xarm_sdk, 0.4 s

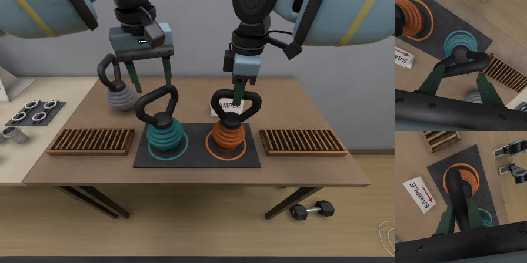R 546 -103 992, -1 -2 -100, -99 16 0, 22. L 546 109 1030, 0 0 -100, -30 95 0, 62. Base. Head 0 50. Camera 209 0 1251, 64 0 -77, 0 -100 0
right.set_servo_cartesian([546.1, -103.5, 991.6, 179.8, -1.0, -99.2])
right.set_gripper_position(174)
left.set_servo_cartesian([546.3, 108.9, 1029.8, 179.8, -0.1, -162.6])
left.set_gripper_position(483)
base.move(0.0, 0.0, 0.0)
head.move(0.0, 49.9)

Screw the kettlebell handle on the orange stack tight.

right.set_servo_cartesian([545.7, -105.1, 991.4, 179.9, -1.4, -99.2])
right.set_gripper_position(483)
left.set_servo_cartesian([546.3, 108.7, 1030.1, 179.9, 0.0, -108.6])
base.move(0.1, 0.0, 0.0)
